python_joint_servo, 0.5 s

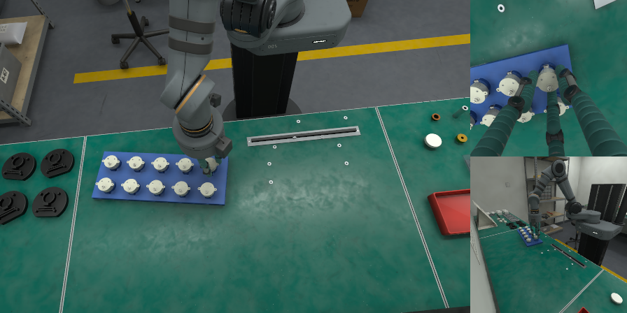R joints 37 -11 23 124 -10 39 -56, 458 -227 854, 0 0 -100, -34 94 0, 33. Torso joints 696. Base. Camera 754 -163 1528, -42 0 -91, 10 99 -4
arm.servo_j([0.650, -0.200, 0.397, 2.157, -0.173, 0.678, -0.969])
arm.gripper.move(0.033)
torso.move(0.696)
base.move(0.000, 0.000, 0.000)

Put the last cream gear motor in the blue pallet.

arm.servo_j([0.648, -0.199, 0.417, 2.163, -0.165, 0.647, -0.959])
arm.gripper.move(0.027)
